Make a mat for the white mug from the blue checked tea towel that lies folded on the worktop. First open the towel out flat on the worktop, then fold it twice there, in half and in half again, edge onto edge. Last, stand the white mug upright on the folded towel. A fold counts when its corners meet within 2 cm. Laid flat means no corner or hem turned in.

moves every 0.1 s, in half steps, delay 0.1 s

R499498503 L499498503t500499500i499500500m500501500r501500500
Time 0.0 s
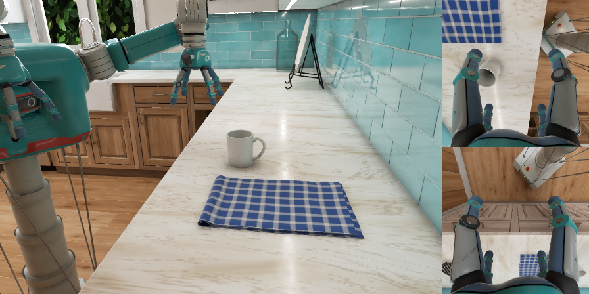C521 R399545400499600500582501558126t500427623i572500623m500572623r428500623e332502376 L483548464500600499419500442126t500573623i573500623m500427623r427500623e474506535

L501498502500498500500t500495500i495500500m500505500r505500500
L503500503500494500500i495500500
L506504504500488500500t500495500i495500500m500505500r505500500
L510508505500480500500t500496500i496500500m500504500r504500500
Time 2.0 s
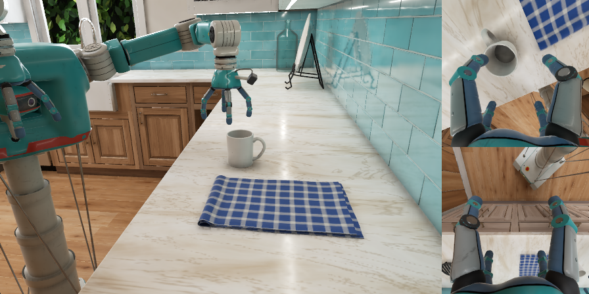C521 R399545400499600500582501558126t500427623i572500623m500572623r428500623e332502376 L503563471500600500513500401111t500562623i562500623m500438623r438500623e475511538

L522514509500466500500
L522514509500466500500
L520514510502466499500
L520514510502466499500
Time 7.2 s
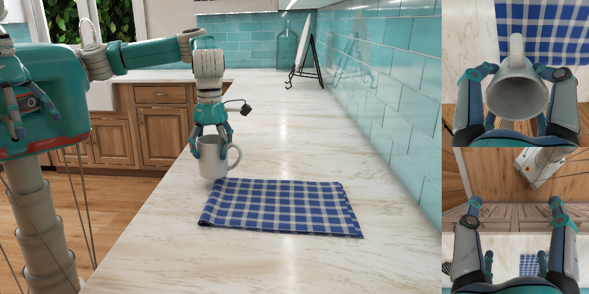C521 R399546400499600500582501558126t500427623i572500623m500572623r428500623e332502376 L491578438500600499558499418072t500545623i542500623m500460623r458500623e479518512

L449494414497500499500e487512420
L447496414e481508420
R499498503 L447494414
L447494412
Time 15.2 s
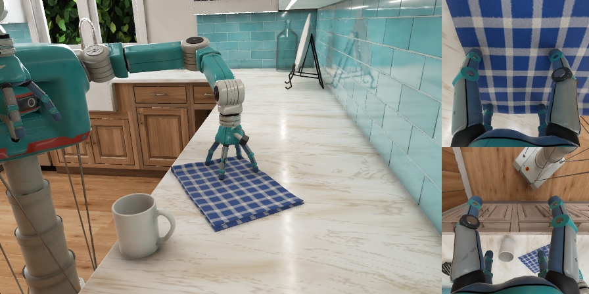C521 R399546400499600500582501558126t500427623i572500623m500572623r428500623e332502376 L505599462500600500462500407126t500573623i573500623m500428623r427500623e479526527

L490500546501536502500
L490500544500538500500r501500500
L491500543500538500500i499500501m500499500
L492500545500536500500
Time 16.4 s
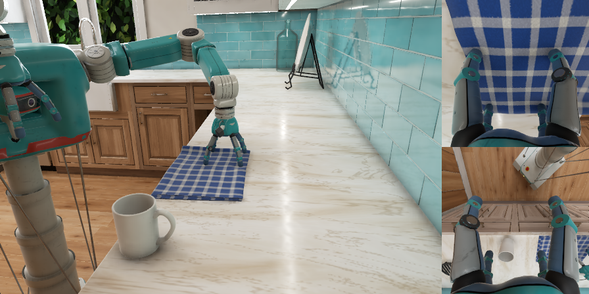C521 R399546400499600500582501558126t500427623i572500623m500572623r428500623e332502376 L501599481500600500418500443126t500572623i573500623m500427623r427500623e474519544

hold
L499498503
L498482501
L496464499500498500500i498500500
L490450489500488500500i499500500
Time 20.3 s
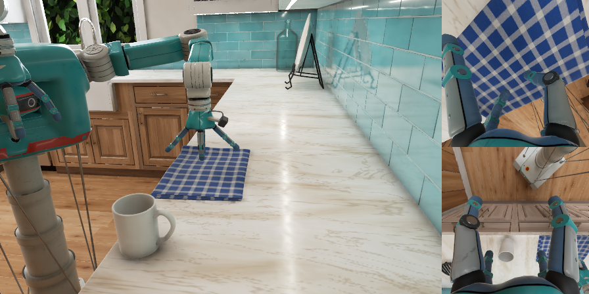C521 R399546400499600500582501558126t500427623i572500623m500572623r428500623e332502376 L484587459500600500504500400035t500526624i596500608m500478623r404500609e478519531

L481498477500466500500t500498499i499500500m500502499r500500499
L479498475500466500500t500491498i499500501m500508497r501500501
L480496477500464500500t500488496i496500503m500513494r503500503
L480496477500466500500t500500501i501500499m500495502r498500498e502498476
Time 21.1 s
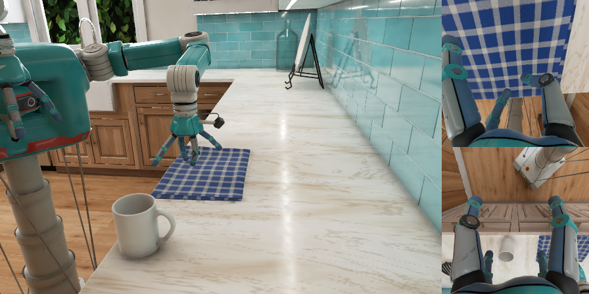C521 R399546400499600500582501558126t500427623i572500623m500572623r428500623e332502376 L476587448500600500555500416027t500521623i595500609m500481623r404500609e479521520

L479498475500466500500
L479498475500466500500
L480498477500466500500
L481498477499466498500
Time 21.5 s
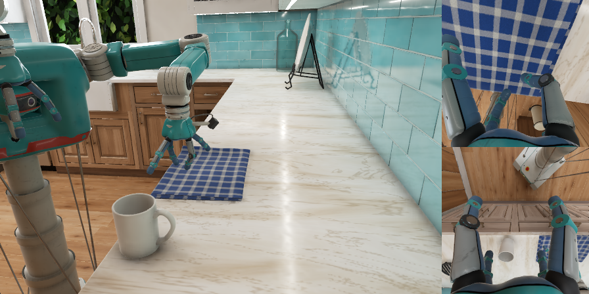C521 R399546400499600500582501558126t500427623i572500623m500572623r428500623e332502376 L471587443500600500575500433028t500521624i596500608m500480623r404500608e479522515

L481498477499466498500
L480498477500466500500
L480496477500464500500
L479496475500464500500
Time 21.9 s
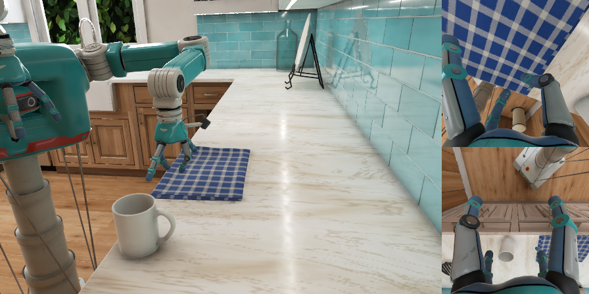C521 R399546400499600500582501558126t500427623i572500623m500572623r428500623e332502376 L467587437500600500590500456028t500521624i596500608m500480623r404500608e479524509

L482498479500468500500
L485498482500474500500
L489498487500482500500
L492498494500488500500
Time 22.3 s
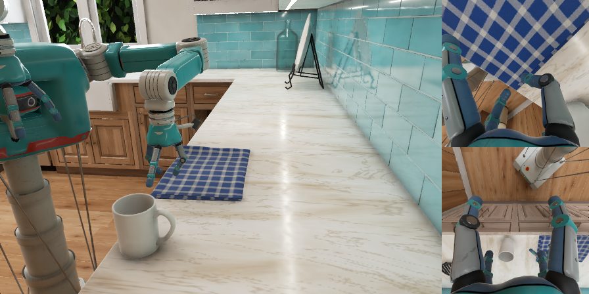C521 R399546400499600500582501558126t500427623i572500623m500572623r428500623e332502376 L464587432500600500597500477028t500521624i596500608m500480623r404500608e478525503

L495496498500492500500
L495496498500494500500
hold
hold
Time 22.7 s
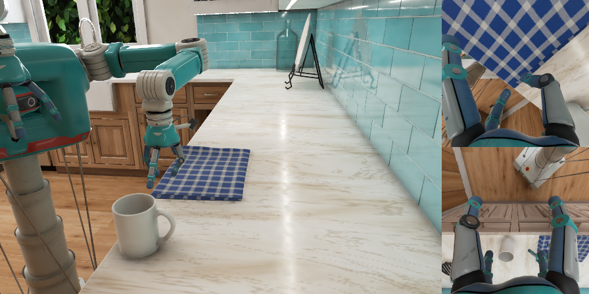C521 R399546400499600500582501558126t500427623i572500623m500572623r428500623e332502376 L463587431500600500599500483028t500521624i596500608m500480623r404500608e478525502

L498498501
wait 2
L497514499
L496530495500498500500e499510490
L498534494
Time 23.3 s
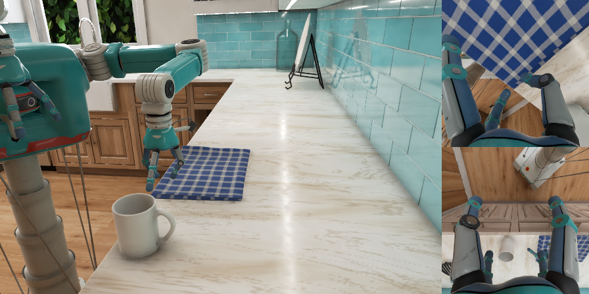C521 R399546400499600500582501558126t500427623i572500623m500572623r428500623e332502376 L462590431500600500599500483028t500521624i596500608m500480623r404500608e478526501

L499528496
L498524501
L498518501
L498514501
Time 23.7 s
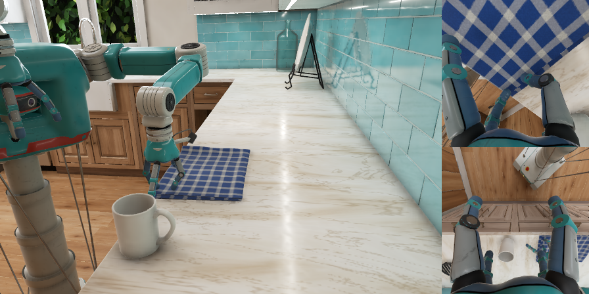C521 R399546400499600500582501558126t500427623i572500623m500572623r428500623e332502376 L462597430500600500599500484028t500521624i596500608m500480623r404500608e478528499

L498512501
L499506503
L499504503
hold
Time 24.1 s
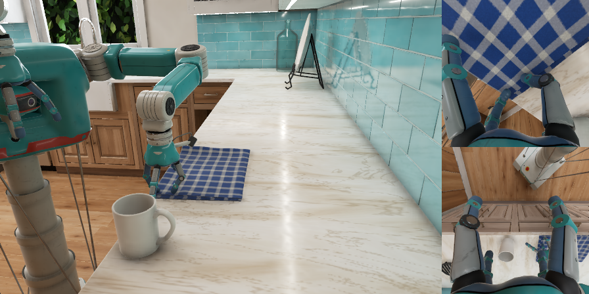C521 R399545400499600500582501558126t500427623i572500623m500572623r428500623e332502376 L462598430500600500599500484028t500521623i596500608m500480623r404500608e478530499

L499502503500500500500
hold
Lm500499501
hold
L499500503t500496500m500503501
Lt500495500m500504500
Lt500495500m500505500
Lt500495500m500506500
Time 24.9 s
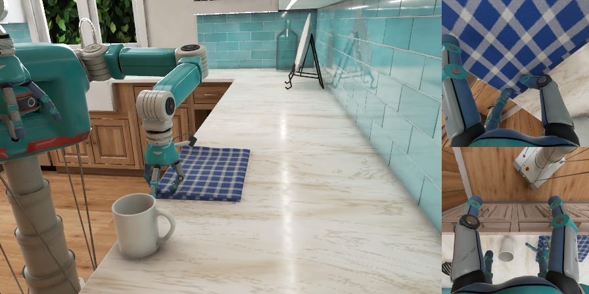C521 R399546400499600500582501558126t500427623i572500623m500572623r428500623e332502376 L462598430500600500599500484022t500517623i596500608m500482623r404500608e478530499

Lt500494500
Lt500494500m500506500
Lt500494499m500507499
Lt500493499m500507499
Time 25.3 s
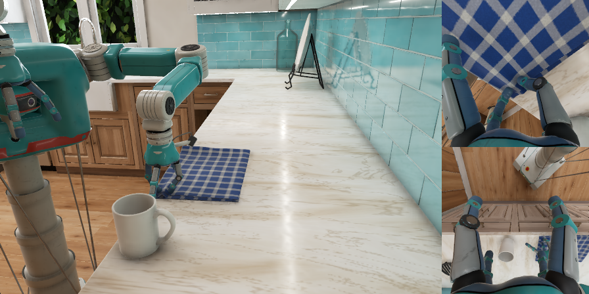C521 R399545400499600500582501558126t500427623i572500623m500572623r428500623e332502376 L462598430500600500599500484015t500513624i596500608m500485624r404500608e478530499

Lt500497498m500504498
Lt500489494i499500501m500517491r503500502
Lt500481487i497500503m500528481r505500504
Lt500477484i495500504m500533475r505500504
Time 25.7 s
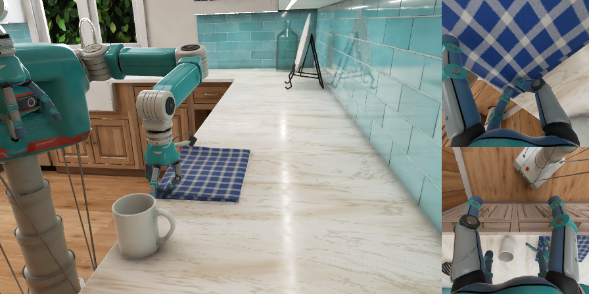C521 R399546400499600500582501558126t500427623i572500623m500572623r428500623e332502376 L462598430500600500599500484005t500508622i596500609m500490623r405500610e478530499

Li495500504m500530476r505500504
Li495500504r505500504
Li495500504r505500504
Li494500504r506500504
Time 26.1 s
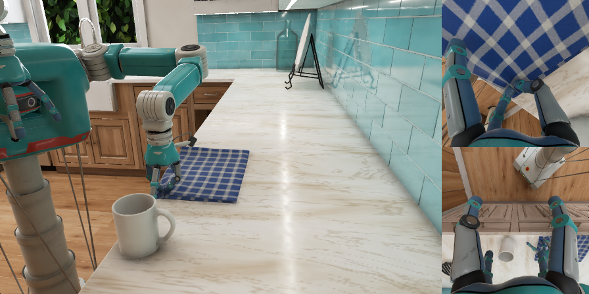C521 R399545400499600500582501558126t500427623i572500623m500572623r428500623e332502376 L462598430500600500599500484000t500506621i590500613m500492622r411500614e478530499

Li494500504r506500504
L498498501i494500504r506500503
L498484501i494500503r506500503
L501468502i494500503r506500503
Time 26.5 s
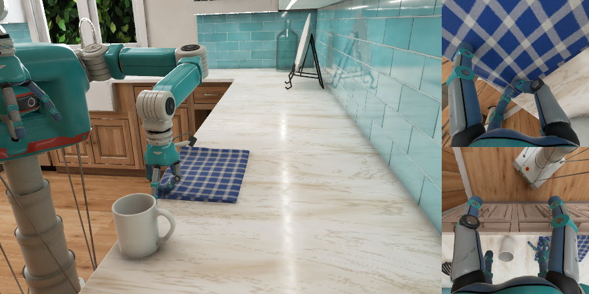C521 R399546400499600500582501558126t500427623i572500623m500572623r428500623e332502376 L462598430500600500599500484000t500506621i583500618m500492622r418500618e478530499

L503454503i494500503r505500503
L506448504i495500503r504500502
L508450504
L508458504i498500501m500528477r502500501
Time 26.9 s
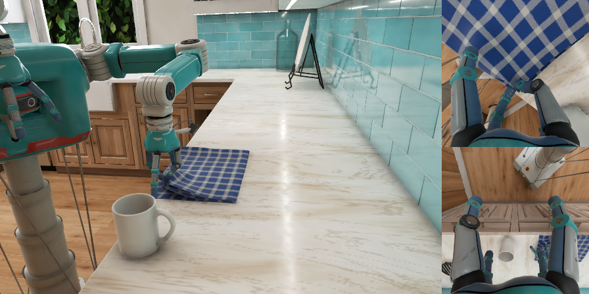C521 R399546400499600500582501558126t500427623i572500623m500572623r428500623e332502376 L463589430500600500599500484000t500506621i577500621m500492622r423500621e478526500

L505474502
hold
hold
hold
L496512499
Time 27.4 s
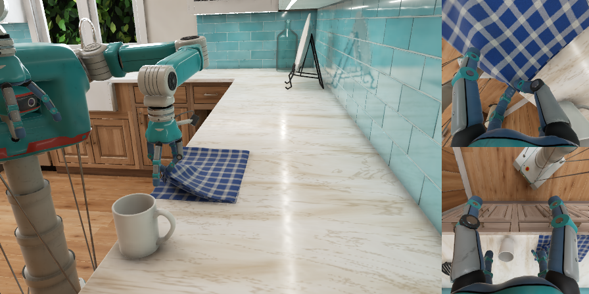C521 R399546400499600500582501558126t500427623i572500623m500572623r428500623e332502376 L464584431500600500599500484000t500506621i575500622m500492622r425500622e478523501

L492526501
L490534501
L489536499
L491532499
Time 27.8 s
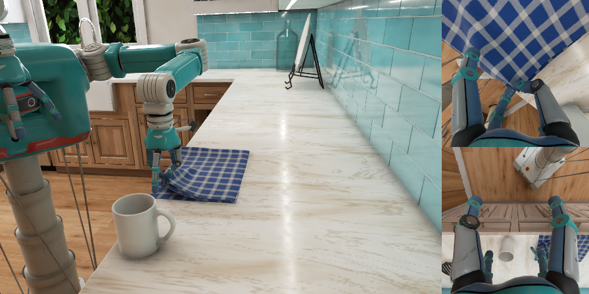C521 R399546400499600500582501558126t500427623i572500623m500572623r428500623e332502376 L463589430500600500599500484000t500506621i575500622m500492622r425500622e478526500

L492526501t500481486
L494514502t500487491i505500497m500521485r494500497
Lt500501498i513500493m500505496r487500493
Lt500510502i516500491m500492501r485500491
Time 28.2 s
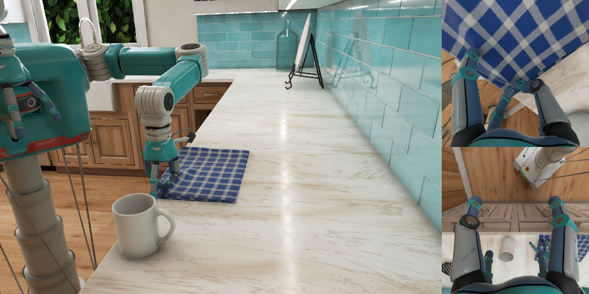C521 R399546400499600500582501558126t500427623i572500623m500572623r428500623e332502376 L462596430500600500599500484000t500506621i576500622m500492622r424500622e478529499

Lt500511502i513500491m500490502r487500491
Lt500510502i509500493m500489502r490500493
L500498500t500504501i506500495m500494501r493500494
Lm500498500
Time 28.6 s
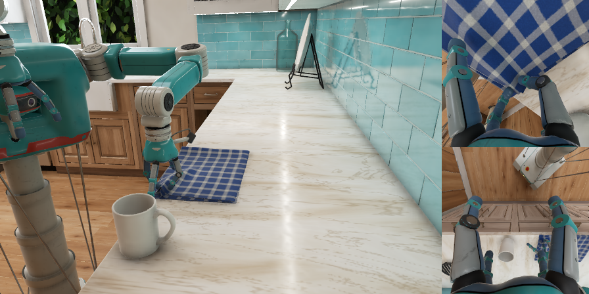C521 R399546400499600500582501558126t500427623i572500623m500572623r428500623e332502376 L462596430500600500599500484019t500517623i592500612m500484623r408500612e478529499

L499496503t500499500
L503484501i501500499m500501500
L506472500
L508470499
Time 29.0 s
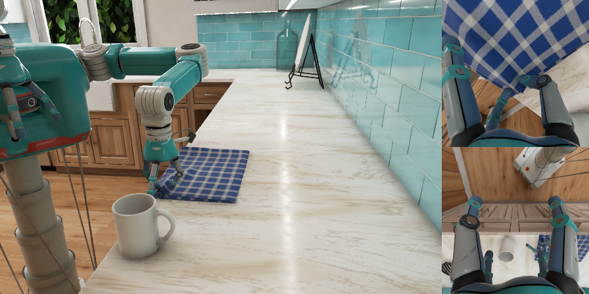C521 R399546400499600500582501558126t500427623i572500623m500572623r428500623e332502376 L462595430500600500599500484022t500518623i596500609m500482623r404500608e478528499

L506472500
L504482501
hold
hold
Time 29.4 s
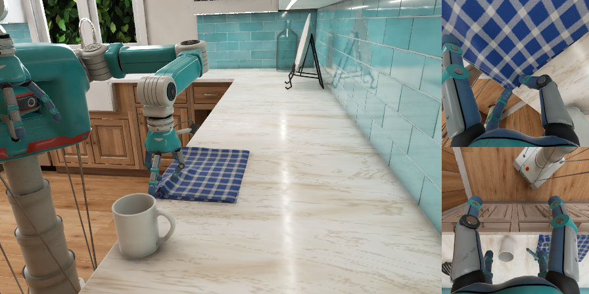C521 R399546400499600500582501558126t500427623i572500623m500572623r428500623e332502376 L464590430500600500599500484021t500517623i596500609m500483623r404500608e478526500

hold
L487510498
L478524497
L482528498
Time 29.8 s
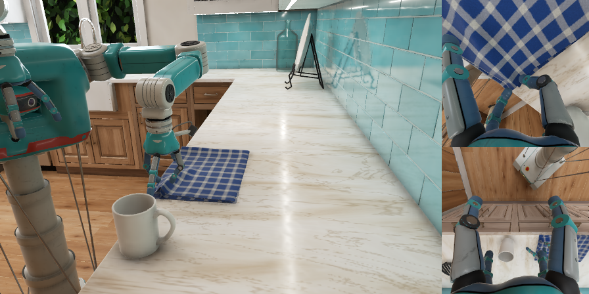C521 R399546400499600500582501558126t500427623i572500623m500572623r428500623e332502376 L463591429500600500599500484021t500517623i596500609m500483623r404500608e478527499

L492522501
L498510501
hold
hold
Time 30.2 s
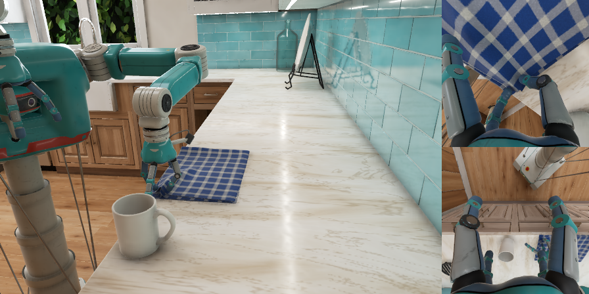C521 R399546400499600500582501558126t500427623i572500623m500572623r428500623e332502376 L461596429500600500599500484021t500517623i596500609m500483623r404500608e477529498

L499498503t500495500m500504500
Lm500505500
Lt500494500m500505500
Lt500494500m500505500
Lt500494500m500505500
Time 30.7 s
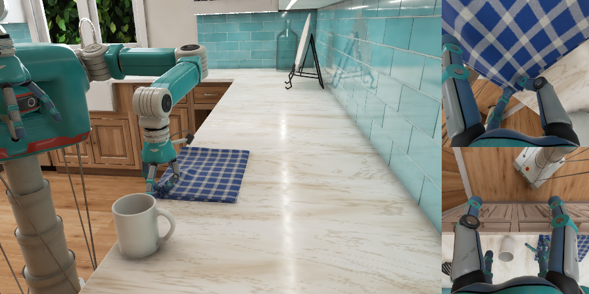C521 R399546400499600500582501558126t500427623i572500623m500572623r428500623e332502376 L461596429500600500599500484011t500512624i596500609m500487623r404500608e477529498

Lt500494500m500505500
Lt500494500m500506500
Lt500493499m500507499
Lt500492499m500509500
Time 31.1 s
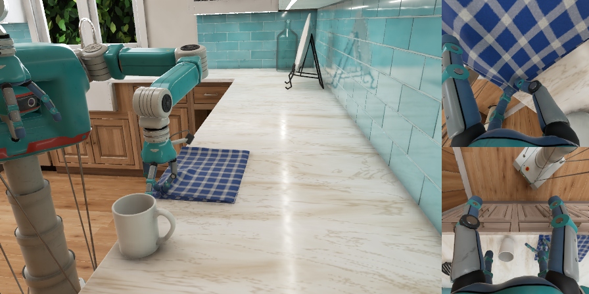C521 R399546400499600500582501558126t500427623i572500623m500572623r428500623e332502376 L461596429500600500599500484004t500507625i596500609m500490625r404500608e477529498

Lt500495498m500510500
Lt500485492i498500502m500520489r502500502
Lt500476484i495500504m500533475r503500503
L498496501t500470478m500539464r505500504
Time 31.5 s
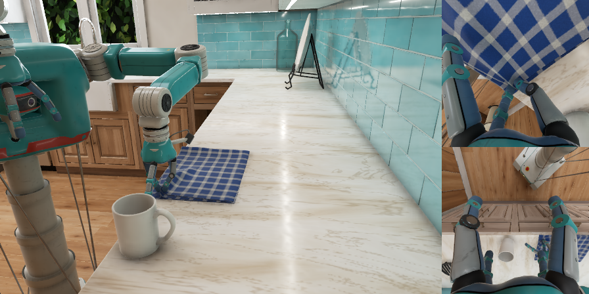C521 R399546400499600500582501558126t500427623i572500623m500572623r428500623e332502376 L461596429500600500599500484001t500506626i595500609m500491627r405500609e477529498

L500486500i495500504m500540465r505500504
L501472502i495500504m500540466r505500504
L503462503i495500504r505500504
Re500500500 L504458505i494500504r506500504e501474508
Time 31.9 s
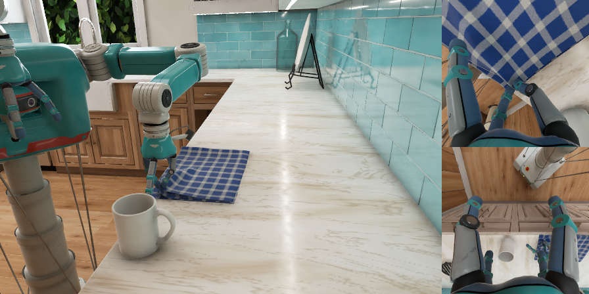C521 R399546400499600500582501558126t500427623i572500623m500572623r428500623e332502376 L461592429500600500599500484000t500504625i589500614m500491627r410500613e478528498

L506460506i494500504r506500504
L508464506i494500504r506500504
L506478504i494500503r506500503
Li496500502r506500503
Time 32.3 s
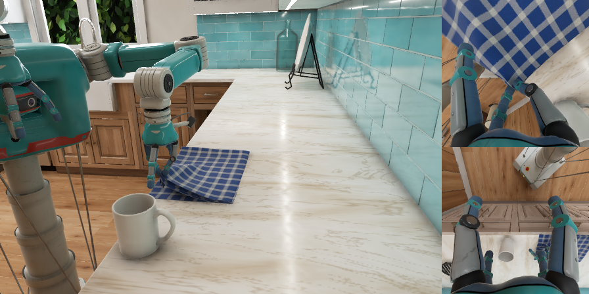C521 R399546400499600500582501558126t500427623i572500623m500572623r428500623e332502376 L462585430500600500599500484000t500504625i583500619m500491627r417500618e478523500

L499496503
Li497500501r505500502
hold
Li497500501
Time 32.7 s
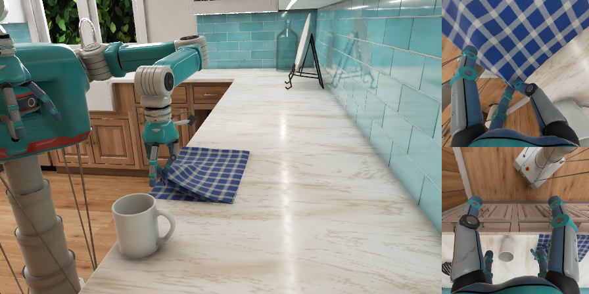C521 R399546400499600500582501558126t500427623i572500623m500572623r428500623e332502376 L463585430500600500599500484000t500504625i578500621m500491627r423500621e478523500

Li498500501
L503486503
L510470509
L515454514
L518442517
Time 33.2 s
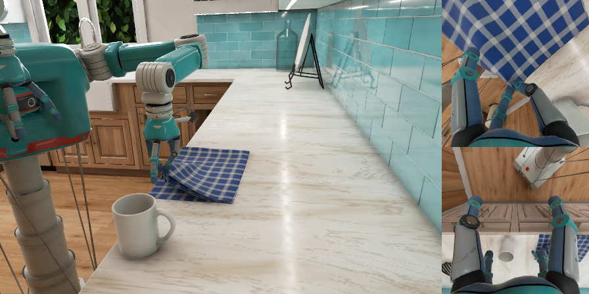C521 R399546400499600500582501558126t500427623i572500623m500572623r428500623e332502376 L464582431500600500599500484000t500504625i576500622m500491627r425500621e478522502

L518444517
L515458514
L507476508
L501488504
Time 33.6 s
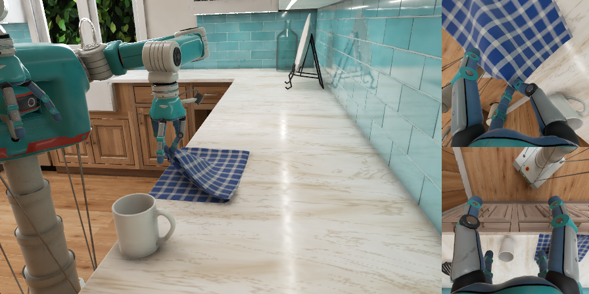C521 R399546400499600500582501558126t500427623i572500623m500572623r428500623e332502376 L468571434500600500599500484000t500504625i575500622m500491627r425500621e478517506

hold
hold
hold
hold
L490516497
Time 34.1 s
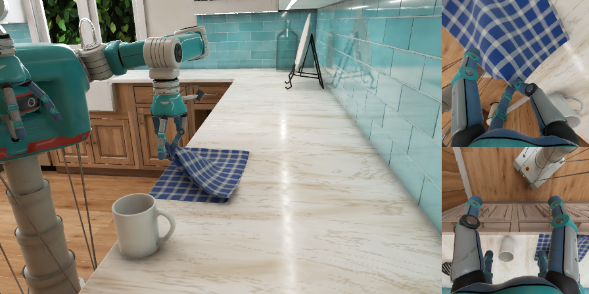C521 R399546400499600500582501558126t500427623i572500623m500572623r428500623e332502376 L468570434500600500599500484000t500504625i575500622m500491627r425500621e478516506

L478536493
L468556488
L461570484
L464570487
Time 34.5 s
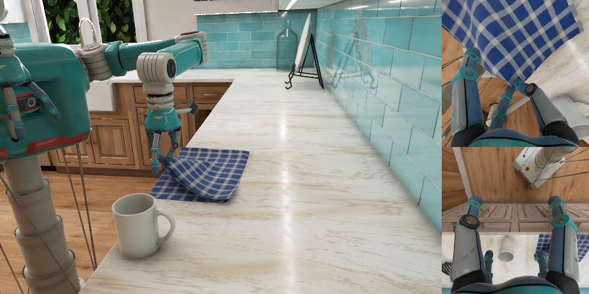C521 R399546400499600500582501558126t500427623i572500623m500572623r428500623e332502376 L463580432500600500599500484000t500504625i575500622m500491627r425500621e478520503

L471562489
L487552494
L501542497
L506530500
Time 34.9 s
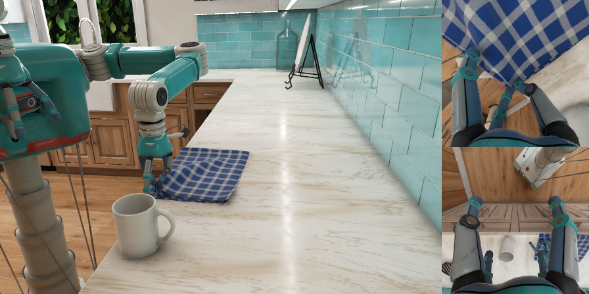C521 R399546400499600500582501558126t500427623i572500623m500572623r428500623e332502376 L459594429500600500599500484000t500504625i575500622m500491627r425500621e478527498

L506522500t500473480m500539467
L504512501t500484487i505500497m500528478r495500498
Lt500507498i512500494m500504492r487500493
Lt500520500i519500488m500486496r483500490
